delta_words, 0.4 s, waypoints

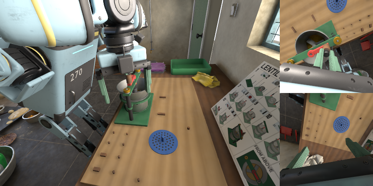R -50 184 304, 1 100 -1, 95 0 32, 110. L -69 197 512, 2 100 -1, -78 1 -63, 17. Base. Camera 1265, -5 52 85, 100 9 0

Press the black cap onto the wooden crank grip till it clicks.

R right 0 L down 9 near 1 tipaway 0 close 17 B500500500
